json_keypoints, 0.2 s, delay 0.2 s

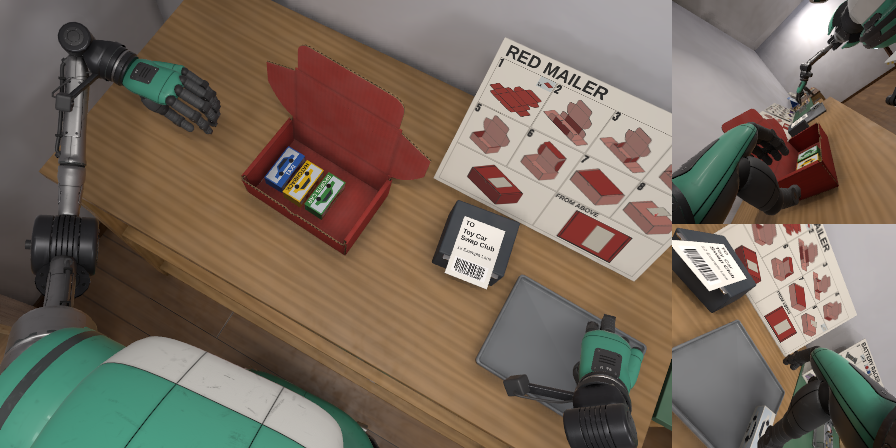R 447 -413 123, 10 -34 -94, 99 9 7, 96, tips 15 -12 123, 24 105 124, 6 106 125, -10 40 66, -22 39 59. L 530 336 151, 2 -59 -81, -3 81 -59, 44, tips 15 -18 124, 21 -76 125, 4 -77 126, -13 -77 121, -27 -79 109. Base. Camera 200 -77 960, 31 13 -94, 43 -90 2
{"right": {"points": [435.6, -372.6, 235.5, 389.5, -418.1, 119.1, 504.7, -407.5, 127.1], "thumb": [14.7, -11.6, 123.2], "index": [23.8, 105.1, 124.5], "middle": [6.1, 105.6, 125.2], "ring": [-9.7, 40.0, 65.7], "little": [-21.6, 39.4, 59.4]}, "left": {"points": [527.6, 405.9, 248.1, 529.0, 361.4, 132.2, 531.0, 309.8, 169.6], "thumb": [15.0, -17.7, 124.2], "index": [20.8, -76.2, 125.1], "middle": [4.1, -76.8, 125.6], "ring": [-12.7, -76.9, 121.5], "little": [-27.1, -78.7, 109.2]}, "base": [0.0, 0.0, 0.000]}

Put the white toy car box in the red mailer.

{"right": {"points": [414.8, -448.1, 202.0, 368.8, -493.3, 85.5, 483.5, -483.1, 93.4], "thumb": [14.7, -11.8, 123.3], "index": [23.8, 105.0, 124.5], "middle": [5.8, 105.8, 125.1], "ring": [-9.7, 40.0, 65.3], "little": [-21.4, 39.2, 58.9]}, "left": {"points": [528.0, 405.6, 247.8, 529.4, 361.6, 131.7, 531.4, 309.4, 169.3], "thumb": [15.2, -16.9, 123.8], "index": [20.8, -76.4, 125.1], "middle": [4.1, -76.9, 125.1], "ring": [-12.8, -76.4, 121.4], "little": [-27.1, -78.6, 109.2]}, "base": [0.1, 0.1, 0.000]}
